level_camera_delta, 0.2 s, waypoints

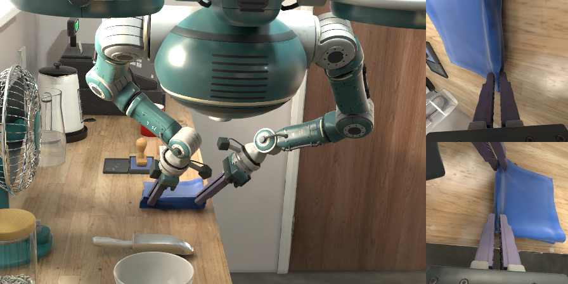R 1 663 1564, -69 72 10, -10 -23 97, 7. L -117 661 1548, -35 80 49, 8 55 -83, 7. Camera 697, 2 31 95, 100 -5 0

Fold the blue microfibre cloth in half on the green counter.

R493478517500500500497 L494480517499500500499
